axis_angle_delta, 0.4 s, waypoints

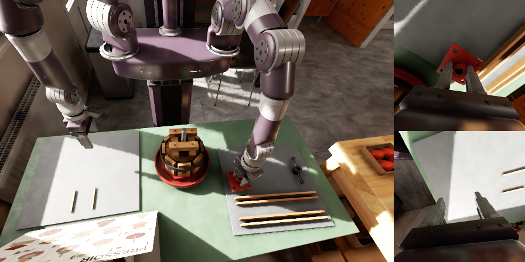R 245 -341 130, 0 0 -100, 100 -9 0, 70. L 466 213 63, 0 0 -100, 93 36 0, 33. Base. Camera 724 -72 760, -58 18 -80, 18 98 9

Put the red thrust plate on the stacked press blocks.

right position: 0.0 0.0 0.0
left position: -4.3 -6.7 13.1; rotation: -0.05 -0.17 -0.98 1.5; gripper: 2.3
base: 0.0 0.0 0.0
